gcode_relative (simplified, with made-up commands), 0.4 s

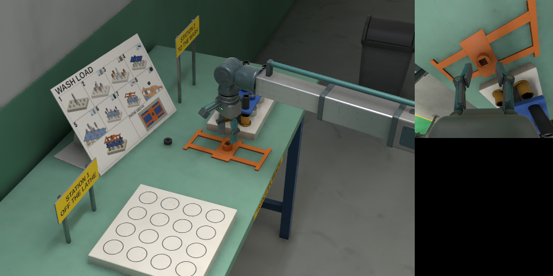R 837 -220 30, 0 0 -100, 82 -57 0, 48. Base. Camera 464 1264 1138, 23 -77 -59, -96 -28 0

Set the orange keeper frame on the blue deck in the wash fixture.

G91 G1 X-0.9 Y-0.2 Z-9.6
